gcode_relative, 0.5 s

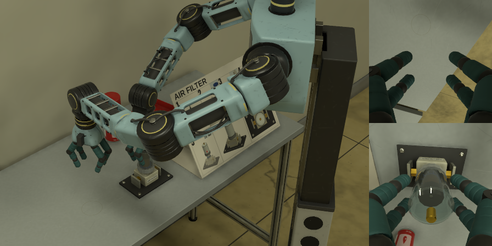R 431 -7 931, -1 0 -100, 51 86 0, 51, tips 19 -33 131, 19 34 131, -19 34 131, -19 -34 131. L 543 188 1042, 0 0 -100, -98 17 0, 47, tips 19 31 131, 19 -31 131, -19 -31 131, -19 31 131. Base. Camera 48 1472 2161, 14 -80 -59, -98 -18 1

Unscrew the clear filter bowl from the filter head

T1 G91 G1 X1.1 Y0.6 Z0.3 A0.0 B0.0 C0.0 S35.1
T1 M100 (thumb) 0.0 8.8 0.0
T1 M100 (index) 0.0 -9.5 0.7
T1 M100 (middle) 0.0 -9.5 0.7
T1 M100 (ring) 0.0 8.2 0.7
